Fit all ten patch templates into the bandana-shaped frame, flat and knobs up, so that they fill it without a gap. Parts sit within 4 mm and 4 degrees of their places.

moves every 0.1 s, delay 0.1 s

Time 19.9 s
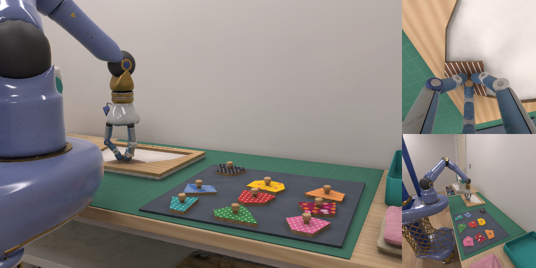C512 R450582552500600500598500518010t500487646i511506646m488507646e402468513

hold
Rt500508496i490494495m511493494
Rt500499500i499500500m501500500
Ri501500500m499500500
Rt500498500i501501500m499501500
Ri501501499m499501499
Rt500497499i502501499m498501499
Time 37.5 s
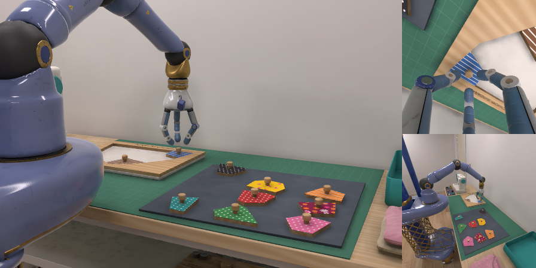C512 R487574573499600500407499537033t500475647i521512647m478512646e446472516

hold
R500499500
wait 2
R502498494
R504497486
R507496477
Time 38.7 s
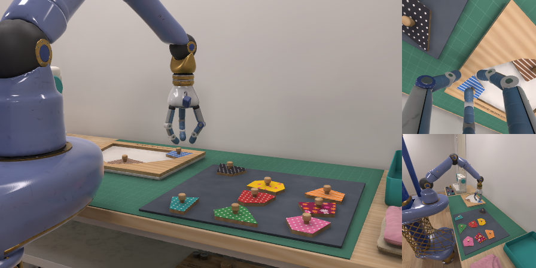C512 R493571552500600501408499539033t500475647i521512647m478512646e448457506

R514494453
R514495452499501500500
R515497450e507485481
R515498450499502500500
R515499453
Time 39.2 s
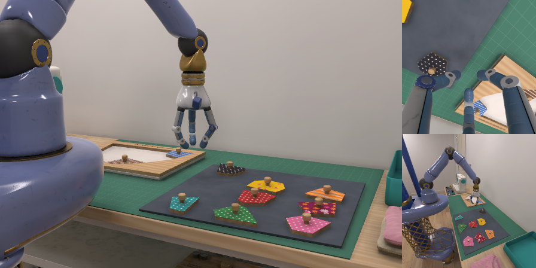C512 R501568526500600500409500541033t500475647i521512647m478512646e452447494

R515500454
R514501454499501500500
R514500452499502500500
R513500452500502500500
R513501453
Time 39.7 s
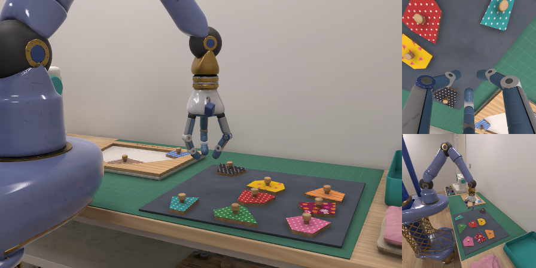C512 R509568498500600500410500544033t500475647i521512647m478512646e459442483

R513502454499501500500e512497484
R513502453499501500500
R513502454499502500500
R514502455
R514502460e516500475
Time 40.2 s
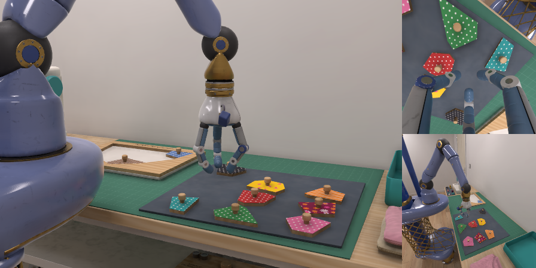C512 R515569475500600500411500546033t500475647i521512647m478512646e467441472

R513503465500501499500
R510502473e512500477
R507502480
R505501485e507500486
R502501491
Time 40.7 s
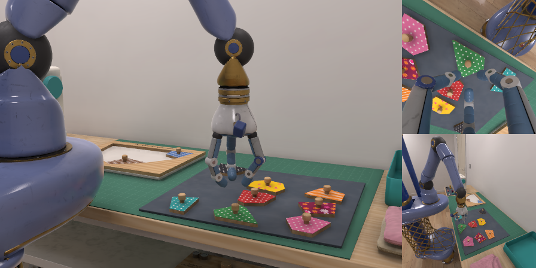C512 R520571459500600500411500546033t500475647i521512647m478512646e473441461

R501501496500501500500
hold
hold
hold
R500502500e502501497
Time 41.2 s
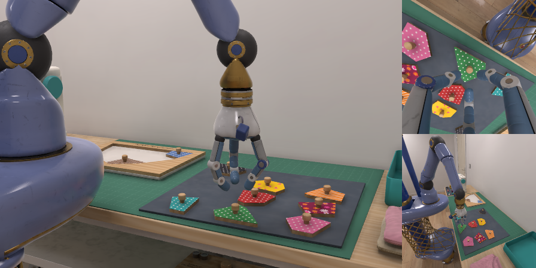C512 R521571458500600500412500547033t500475647i521512647m478512646e474441460

R500505500
R500509501e507504495
R500513502
R501515500
R501516500e513509494
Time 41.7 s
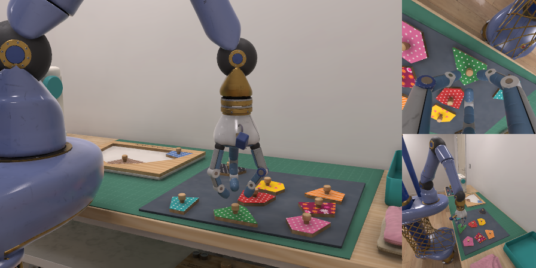C512 R521577458500600500412500547033t500475647i521512647m478512646e478444459

R500515500
R500512501
R500508501
R500505500
R500503499
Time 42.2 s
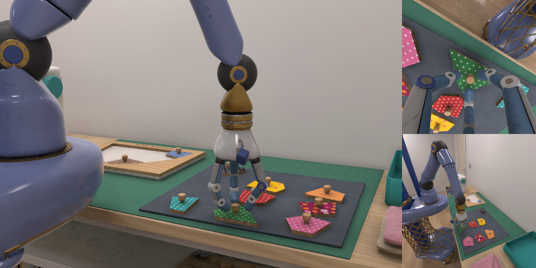C512 R521582458500600500412500547033t500475647i521512647m478512646e482448457

hold
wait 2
Rt500505500i496498500m504498500
hold
Rt500505500i495498500m504498500
Rt500505500i495498500m504498500
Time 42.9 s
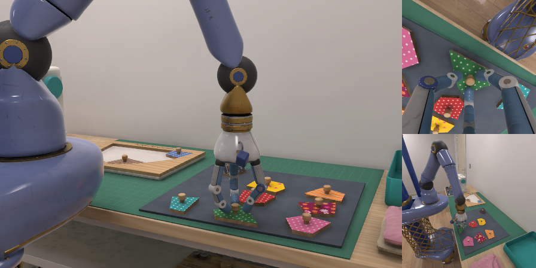C512 R521583458500600500412500547024t500481647i517510647m482510646e483448457

Rt500505500i496497500m504498500
Rt500505500i496497500m504498500
Rt500505500i495497500m504498500
Rt500505500i495497500m504498500
Rt500505500i495497500m504497500
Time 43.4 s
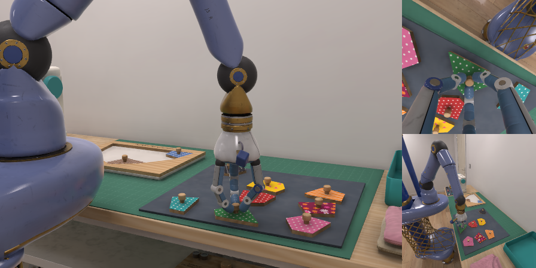C512 R521583458500600500412500547014t500487647i513507647m486508647e483448457

Rt500503498i495497497m504498498
Rt500509495i488493492m511493493
Rt500514491i481489486m518489487
Rt500516491i479488486m520489487
Rt500510495i486492492m514493493
Rm513493493
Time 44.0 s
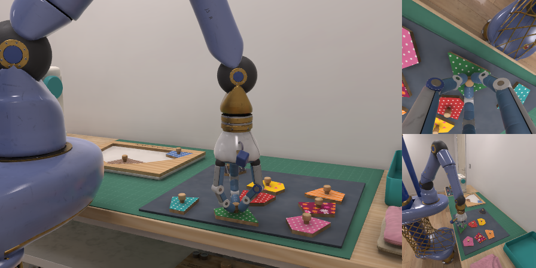C512 R521583458500600500412500547010t500488646i511506646m488507646e483448457

hold
hold
R499493500
R498485500
R495478506500503500500
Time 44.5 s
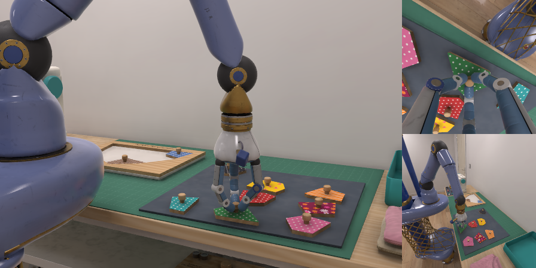C512 R521580458500600500412500547010t500488646i511506646m487507646e480446457

R491476515500508500500
R487480528500513500500t500511494i484492490m515492491
R484485538500516500500t500513493i483491489m517491490
R481491544500517501500t500514492i481490487m518490488
R480494545500517501500t500515492i480489487m519489488
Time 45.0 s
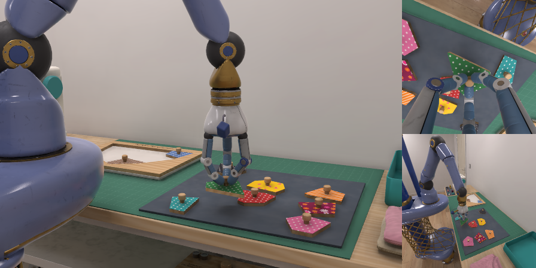C512 R515571472501600500423501564010t500488646i511506646m487507646e469440466

R479495546500516500500
R479495545500515500500
R479497544500515500500
R479499545501515501500
R480500546501515500500
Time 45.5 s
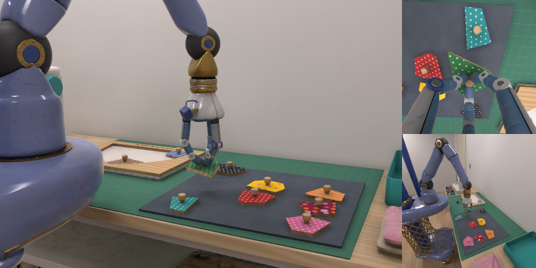C512 R503569496501600499446501584010t500488646i511506646m487507646e458440479

R481501546500515500500e481508527
R479502546500515500500
R479502546501515500500
R481501544501515500500
R482500543501516500500
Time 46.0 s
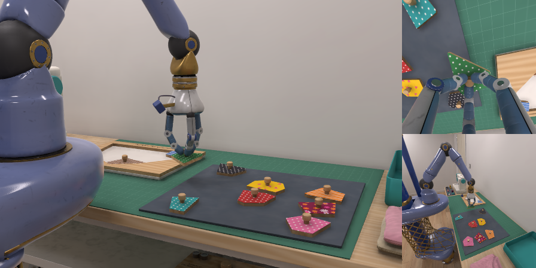C512 R492569524501600499474501597010t500489646i511506646m487507646e448445493

R482501543501516500500
R480502545501516500500
R479504545500516500500
R480504543501516500500
R482504540501515500500e483518520
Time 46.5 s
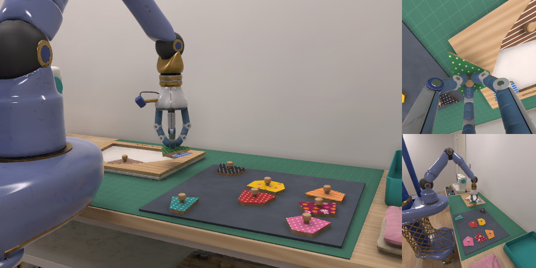C512 R481571548501600499504501600010t500489646i511506646m487507646e439453505

R485503534501513500500
R487505527501511500500
R490507521501509500500
R493510513501506500500t500512494i483492490m517492491
R497512506501503500500t500509495i486493492m514494492
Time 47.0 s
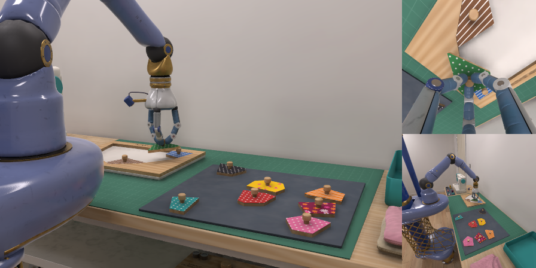C512 R475574561501600499522501597010t500489646i511506646m487507646e434461512

R499511502
R501508501500500500500
R501505500t500510495
R500503500
hold
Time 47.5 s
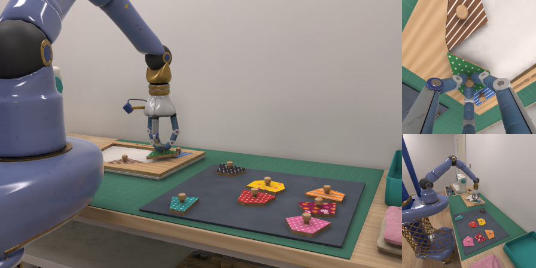C512 R475578562501600499524501597010t500488646i511506646m487507646e435464514

hold
hold
R500500499501501500500
R500500499502502501500
R500500500
R500501501
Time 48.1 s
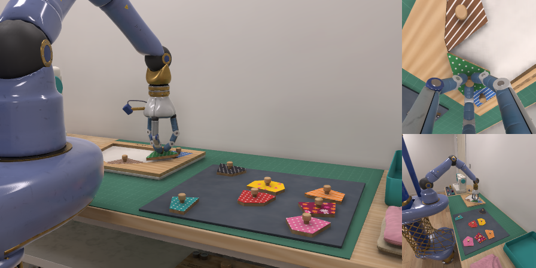C512 R475579562500600501526499597010t500488646i511506646m487507646e435463513

R500503500
R500504500
R500505500
R500505501
R500504501
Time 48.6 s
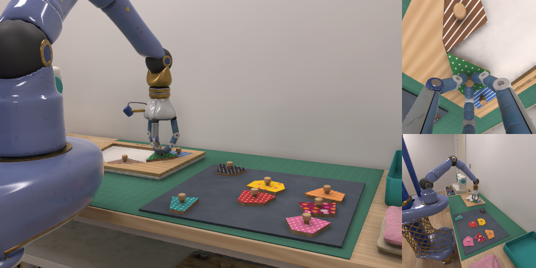C512 R475581562500600501526499597010t500488646i511506646m487507646e436465514

R500503500
R501502499
R501501498
R501500498
R501500498
